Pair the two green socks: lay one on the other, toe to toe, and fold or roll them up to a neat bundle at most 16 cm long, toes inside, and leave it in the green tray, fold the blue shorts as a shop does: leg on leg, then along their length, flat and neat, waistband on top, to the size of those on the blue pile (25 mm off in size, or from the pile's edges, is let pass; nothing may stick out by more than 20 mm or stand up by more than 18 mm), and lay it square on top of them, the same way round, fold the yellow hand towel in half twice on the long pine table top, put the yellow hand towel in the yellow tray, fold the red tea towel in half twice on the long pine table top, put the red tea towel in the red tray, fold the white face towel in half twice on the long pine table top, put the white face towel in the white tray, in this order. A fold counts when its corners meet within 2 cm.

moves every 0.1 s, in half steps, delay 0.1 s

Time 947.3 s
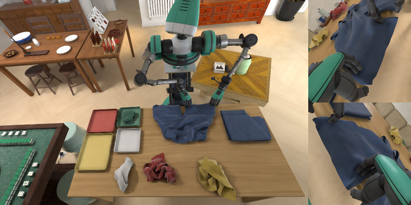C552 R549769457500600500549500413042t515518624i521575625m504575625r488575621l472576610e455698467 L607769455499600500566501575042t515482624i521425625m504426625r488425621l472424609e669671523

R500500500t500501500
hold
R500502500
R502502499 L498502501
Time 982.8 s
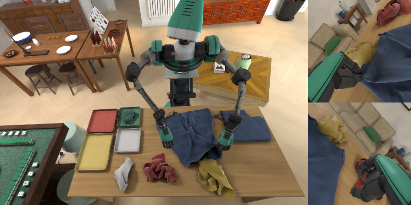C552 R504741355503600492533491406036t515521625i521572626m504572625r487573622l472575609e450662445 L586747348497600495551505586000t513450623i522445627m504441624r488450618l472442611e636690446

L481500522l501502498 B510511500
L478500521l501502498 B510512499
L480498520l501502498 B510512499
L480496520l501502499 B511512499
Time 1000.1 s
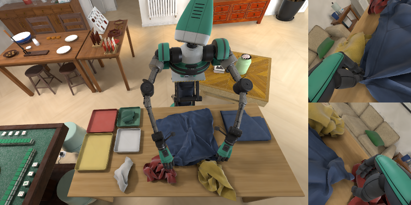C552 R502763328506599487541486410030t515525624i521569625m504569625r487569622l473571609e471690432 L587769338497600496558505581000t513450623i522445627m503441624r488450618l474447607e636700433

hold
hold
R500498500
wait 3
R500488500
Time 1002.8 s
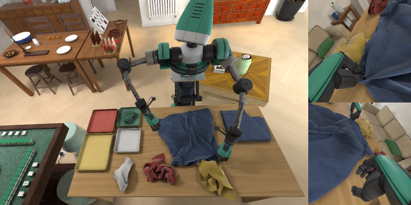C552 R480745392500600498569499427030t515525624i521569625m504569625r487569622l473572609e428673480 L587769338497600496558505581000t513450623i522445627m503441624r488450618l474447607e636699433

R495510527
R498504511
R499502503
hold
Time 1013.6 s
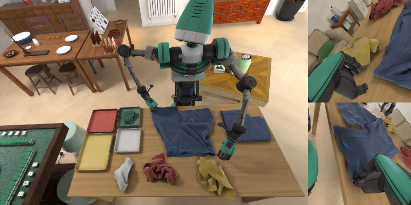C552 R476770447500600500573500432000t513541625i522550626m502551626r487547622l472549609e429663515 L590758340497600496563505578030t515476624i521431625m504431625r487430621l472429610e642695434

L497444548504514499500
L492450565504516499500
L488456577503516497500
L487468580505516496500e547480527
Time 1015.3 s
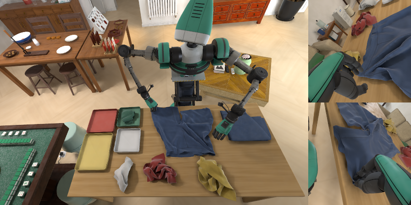C552 R476769446500600500573500432000t513541625i522550626m502551626r487547622l472549609e428664515 L586741367500600500577500564030t515476624i521431625m504431625r487430621l472429610e660688445

R506500481 B490497500
R507498478 B489496501
R509498473 B487495501
R508500471 B486495500
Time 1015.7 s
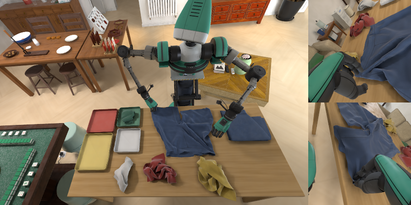C552 R476769447500600500573500432000t513541625i522550626m502551626r487547622l472549609e426666516 L585741372500600500577500564030t515476624i521431625m504431625r487430621l472429610e659688450

R508500471 B485495500
R508498471 B485495501
R510498471 B484495501
R510498471 B485495500
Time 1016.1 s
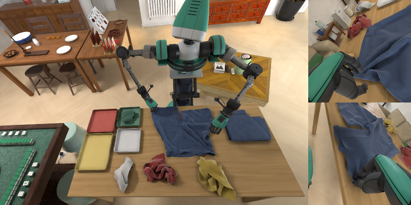C552 R476770446500600500573500432000t513541625i522550626m502551626r487547622l472549609e423668516 L583741378500600500577500564030t515476624i521431625m504431625r487430621l472429610e657688456

R509500473 B485495500
R507500474 B486495500
R507500474 B487495501
R509498478 B488496501
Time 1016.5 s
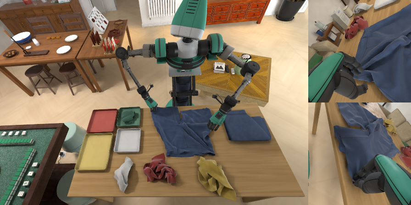C552 R476770447500600500573500432000t513541625i522550626m502551626r487547622l472549609e421671518 L581741385500600500577500564030t515476624i521431625m504431625r487430621l472429610e655688463

R508500480 B490496500
R506500483 B492497500
R503500486 B493498500
R503500490 B495498500
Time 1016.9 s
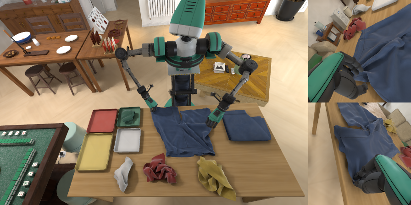C552 R476770447500600500573500432000t513541625i522550626m502551626r487547622l472549609e419672518 L580740389500600500577500564030t515476624i521431625m504431625r487430621l472429610e653688467

R502498495 B497499500
hold
hold
hold
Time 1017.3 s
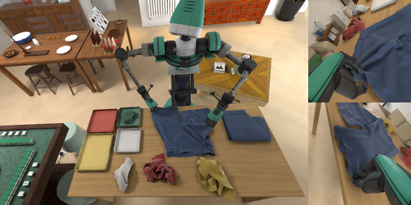C552 R476770447500600500573500432000t513541625i522550626m502551626r487547622l472549609e419673518 L579741391500600500577500564030t515476624i521431625m504431625r487430621l472429610e653688469

hold
hold
L502500510t500505500i500495500m500495500r500495500l500494500
L503502520t500508500i500492500m500492500r500492500l500491500
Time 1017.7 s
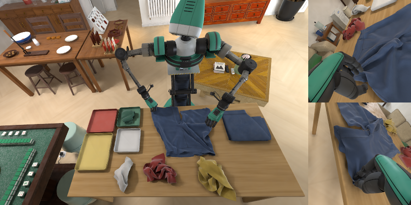C552 R476769447500600500573500432000t513541625i522550626m502551626r487547622l472549609e419673518 L579741391500600500577500564030t515476624i521431625m504431625r487430621l472429610e653688469

L508508538
L511514553
L516520571500502500500
L517524581
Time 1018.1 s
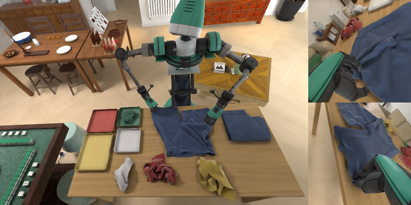C552 R476770447500600500573500432000t513541625i522550626m502551626r487547622l472549609e419673518 L581742398500600500577500564045t515483624i521423625m504423625r487422621l472420610e657688474

L519530585
L521534584
L522536581
L523538579
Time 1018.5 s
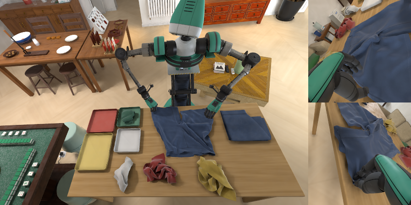C552 R476769447500600500573500432000t513541625i522550626m502551626r487547622l472549609e419673518 L585748415500600499577501563046t515483624i521423625m504423625r487422621l472420610e666687486

L522540575
L520542571
L519542563
L517536551
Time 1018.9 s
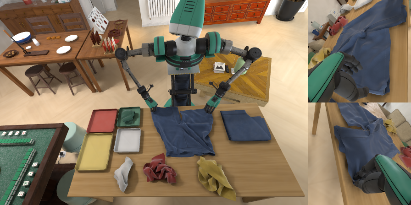C552 R476769447500600500573500432000t513541625i522550626m502551626r487547622l472549609e419673518 L590757431500600500577500563046t515483624i521423625m504423625r487422621l472420610e671684497

L511526534
L508516521
L503506509
L501502504
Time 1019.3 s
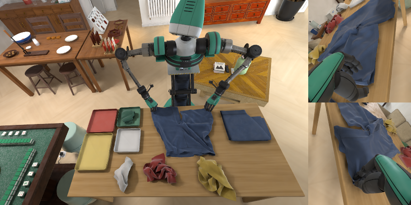C552 R476769447500600500573500432000t513541625i522550626m502551626r487547622l472549609e419673518 L593763440500600500577500563046t515483624i521423625m504423625r487422621l472420610e673682502

hold
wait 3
L500502500
L500506500
L503512501
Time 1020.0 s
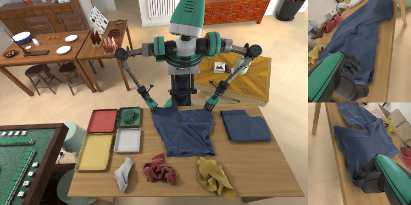C552 R476769447500600500573500432000t513541625i522550626m502551626r487547622l472549609e419673518 L593763440500600500577500563046t515483624i521423625m504423625r487422621l472420610e673682503

L503516503
L504522505
L502526506
L501524504
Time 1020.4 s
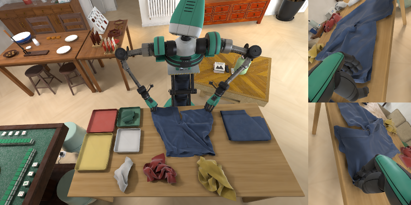C552 R476769447500600500573500432000t513541625i522550626m502551626r487547622l472549609e419673518 L593767440500600500577500563046t515483624i521423625m504423625r487422621l472420610e673683502

L503520503
L503514501
L503508501
hold
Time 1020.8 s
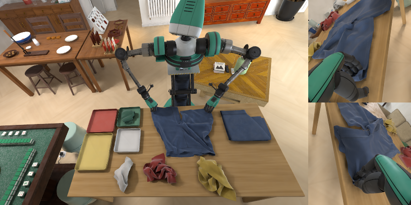C552 R476769447500600500573500432000t513541625i522550626m502551626r487547622l472549609e419673518 L594771441500600500577500563046t515483624i521423625m504423625r487422621l472420610e672685502

hold
L500502500
Lm499500500
Lt500496500i500503500m500502500r500503500l500501500
Lt500494500i500505500m500505500r500505500l500503500
L500502500t500495500
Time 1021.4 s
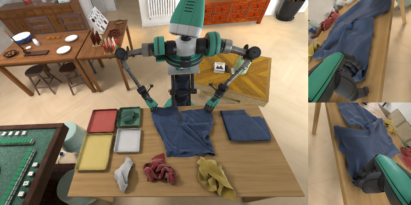C552 R476769447500600500573500432000t513541625i522550626m502551626r487547622l472549609e419673518 L594772441500600500577501563044t515482624i521424625m504423625r487423621l472420610e672685502

Lt500496500i500505500m500505500r500505500l500503500
Lt500496500i500505500m500504500r500505500l500503500
Li500505500m500504500r500505500l500504500
Lt500496500i500505500m500504500r500505500
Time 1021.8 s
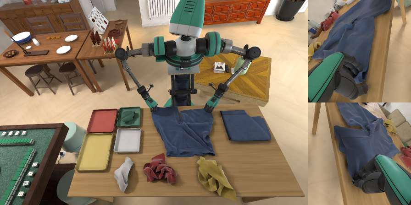C552 R476769447500600500573500432000t513541625i522550626m502551626r487547622l472549609e419673518 L594772441500600500577501563033t515476624i521429625m504429625r487430621l472424610e672685502

Lt500496500i500505500m500504500r500505500l500504500
Lt500496500i500505500m500504500r500505500l500504500
Lt500496500i500505500m500505500r500505500l500504500
Lt500496500i500506500m500505500r500505500l500505500
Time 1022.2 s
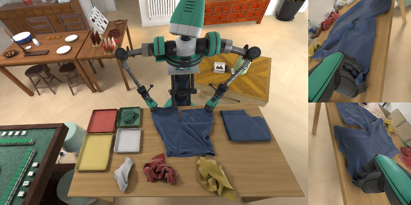C552 R476769447500600500573500432000t513541625i522550626m502551626r487547622l472549609e419673518 L594772441499600500577501563024t515472624i521434626m504433625r487436621l472429610e672685502

L500502500t500496500i500506500m500505500r500505500l500506500
L499502498t500496500i500506500m500505500r500505500l500506500
L497502499t500496500i500506500m500505500r500505500l500506500
L497502497t500496500i500507500m500505500r500505500l500506500
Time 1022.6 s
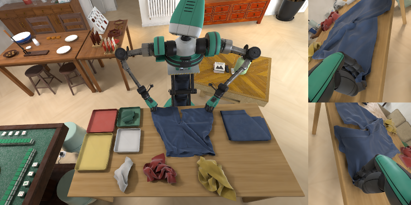C552 R476769447500600500573500432000t513541625i522550626m502551626r487547622l472549609e419673518 L593771441500600500577501563014t515468624i521440626m504439625r487442622l472436610e672685502

L497504497t500495500i500507499m500505500r500505500l501506500
L497504497t500495500i500507499m500505500r500505500l501506500
L497504499t500495500i500507499m500505500r500505500l500506500
L497502499t500494500m500505500r500506500l500506499
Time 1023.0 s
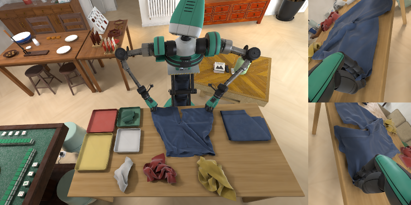C552 R476769447500600500573500432000t513541625i522550626m502551626r487547622l472549609e419673518 L592771440500600500577500563004t515464625i522446626m504445625r487447622l473443610e672686501

Lt501492500i499506499m500505500l500506499
L500504500t501497499m500506500l500505500
Lt501495498i499503499m500504499
Lt502479493i499509496m500505497
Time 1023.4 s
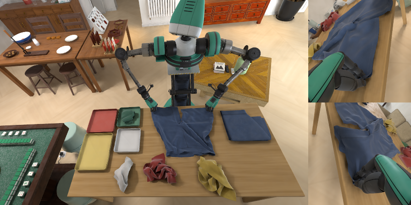C552 R476769447500600500573500432000t513541625i522550626m502551626r487547622l472549609e419673518 L592771440500600500577500563001t514465626i521450626m504449627r487452622l472450609e672686501

Lt504465486i498515493m501507495
Lt506457479i498520490m501510494
hold
hold
hold
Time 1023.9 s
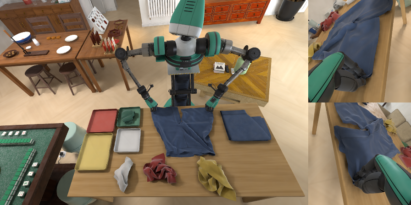C552 R476769447500600500573500432000t513541625i522550626m502551626r487547622l472549609e419673518 L592771440500600500577500563000t514463626i521449626m505448626r487452622l472451610e672686501

L501502502
L505498502
L510494505
L514488510
L519486512
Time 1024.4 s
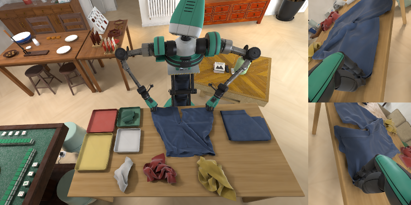C552 R476770447500600500573500432000t513541625i522550626m502551626r487547622l472549609e419673518 L593771440500600500577500563000t514463626i521449626m505448626r487452622l472451610e672685501

L524486512
L526490514
L526496514
L527500515
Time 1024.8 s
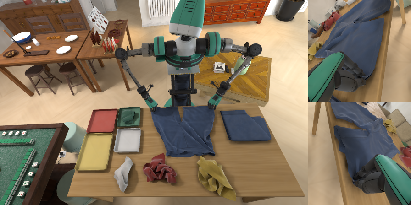C552 R476769447500600500573500432000t513541625i522550626m502551626r487547622l472549609e419673518 L598768443500600500577500563000t514463626i521449626m505448626r487452622l472451610e674680506

L528500517
L528502517
L527502515
L526502514
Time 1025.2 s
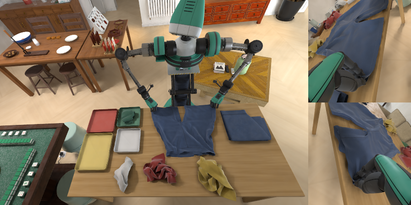C552 R476769447500600500573500432000t513541625i522550626m502551626r487547622l472549609e419673518 L604768446500600500577500563000t514462626i521449626m505448626r487452622l472451610e675676510

L521502511
L515502507
L508502505
hold
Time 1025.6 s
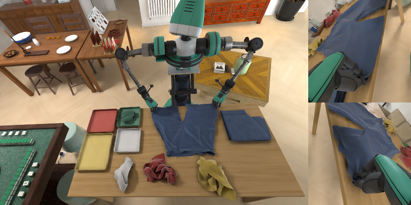C552 R476769447500600500573500432000t513541625i522550626m502551626r487547622l472549609e419673518 L608769448500600500577500563000t514462626i521449626m505448626r487452622l472451610e676673513

hold
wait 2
Lt504468485i499515493m500506496r500496500l499496500
Lt502491495i500495500m499493499r500489501l498489501
Lt502511499i501483500m499487500r500479500l499477501
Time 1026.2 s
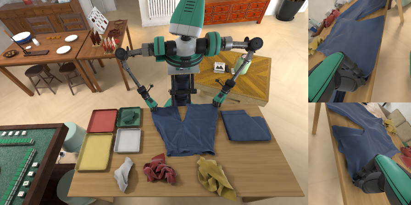C552 R476769447500600500573500432000t513541625i522550626m502551626r487547622l472549609e419673518 L609769449500600500577500563000t513462625i518449626m505447626r487451622l472449610e676673513

Lt503517499i504481500m499484499r500483500l500482500
Lt501521501i502482499m500485500r501491499
Lt500511501i501492500m500492500r500493499l502494499
Lt500503500i500498500
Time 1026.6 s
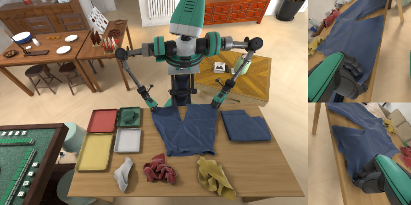C552 R476769447500600500573500432000t513541625i522550626m502551626r487547622l472549609e419673518 L609769449500600500577500563033t515477624i521429625m504429625r488433622l471430610e676673513

Lr500496500
L501500502
hold
L501498502
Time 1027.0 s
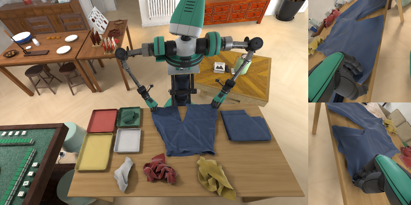C552 R476769447500600500573500432000t513541625i522550626m502551626r487547622l472549609e419673518 L609769449500600500577500563035t516478624i521429625m504428625r488428622l473426610e676673513

hold
hold
L500498500
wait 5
L503490503
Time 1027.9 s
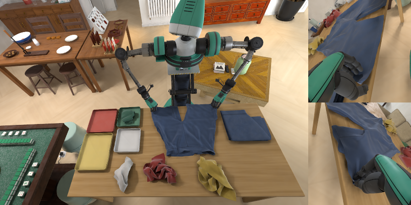C552 R476769447500600500573500432000t513541625i522550626m502551626r487547622l472549609e419673518 L609769449500600500577500563035t516478624i521429625m504428625r488428622l473426610e676672514

L506478504
L508462504
L504448505
L496444506
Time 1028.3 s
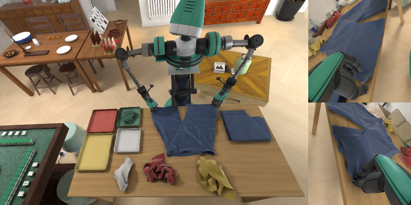C552 R476769447500600500573500432000t513541625i522550626m502551626r487547622l472549609e419673518 L610763450500600500577500563035t516478624i521429625m504428625r488428622l473426610e676669516

L481450505
L455456500
L430460494
L409466491
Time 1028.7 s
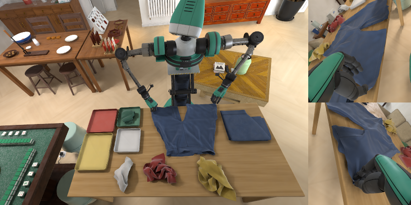C552 R476769447500600500573500432000t513541625i522550626m502551626r487547622l472549609e419673518 L604752450500600500577500563035t515478624i521429625m504428625r488428622l473426610e676666519

L400472490
L398478489
L400486488e475564411
L405494493
